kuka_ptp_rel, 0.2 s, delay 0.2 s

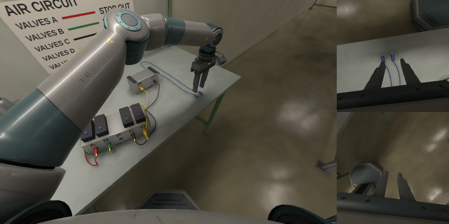R joints 159 86 -124 127 -64 115 -121, 344 -478 1057, 0 0 -100, -24 -97 0, 29. L joints 103 -13 -115 52 -63 77 102, 674 -157 869, 0 0 -100, -69 73 0, 48. Torso joints 599. Base. Camera 131 -2 1319, 63 1 -77, 2 -100 0

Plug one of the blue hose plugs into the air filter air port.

L: PTP_REL {A1 -1.53, A2 0.13, A3 -0.64, A4 0.29, A5 -0.69, A6 -1.68, A7 0.77}
L: GRIP(29.3)
